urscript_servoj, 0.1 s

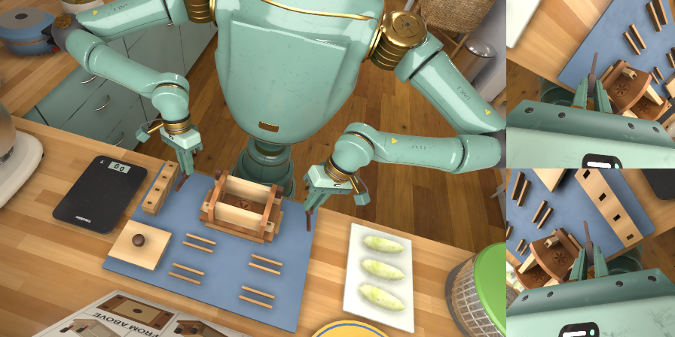R joints 73 57 -90 136 83 -87 136, 352 -168 106, 25 20 -95, -44 -85 -29, 13. L joints 72 57 -89 137 83 -87 136, 352 169 107, 25 -19 -95, 44 -85 29, 13. Torso joints 430. Base. Camera 755 74 758, -58 -9 -81, -28 96 9
servoj([1.2721, 0.9912, -1.5680, 2.3792, 1.4406, -1.5124, 2.3744]) # right
rq_move(225) # right
servoj([1.2618, 0.9933, -1.5538, 2.3825, 1.4453, -1.5259, 2.3767]) # left
rq_move(225) # left
set_torso([0.430])
set_base([0.000, 0.000, 0.0000])

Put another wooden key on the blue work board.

servoj([1.2484, 0.9638, -1.6220, 2.4394, 1.3068, -1.6179, 2.4107]) # right
rq_move(255) # right
servoj([1.2386, 0.9660, -1.6064, 2.4396, 1.3194, -1.6275, 2.4020]) # left
rq_move(254) # left
set_base([0.000, 0.000, -0.0002])
